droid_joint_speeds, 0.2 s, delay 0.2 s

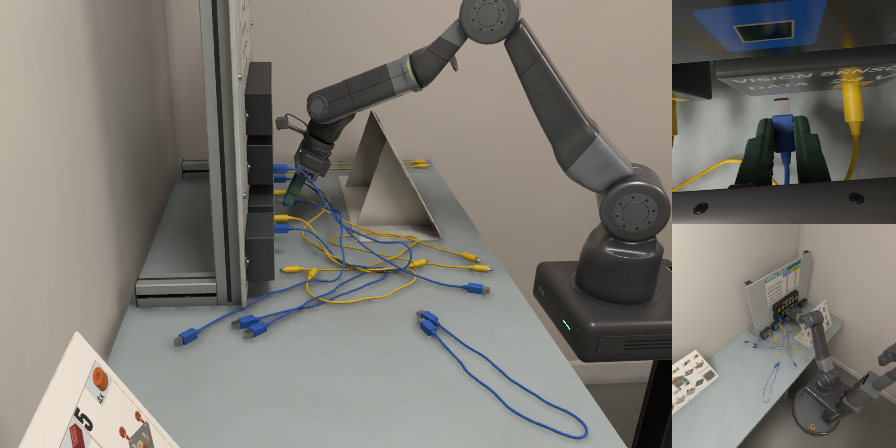R joints 21 49 66 14 42 -30, 685 -275 76, 44 0 -90, 0 -100 0, 15. Torso joints 437. Base. Camera 713 1087 613, -9 -91 -40, -100 9 2

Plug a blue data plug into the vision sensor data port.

[-0.01, 0.03, -0.06, -0.01, 0.02, 0.03, 1.00, 0.000, 0.000, 0.000, 0.00]
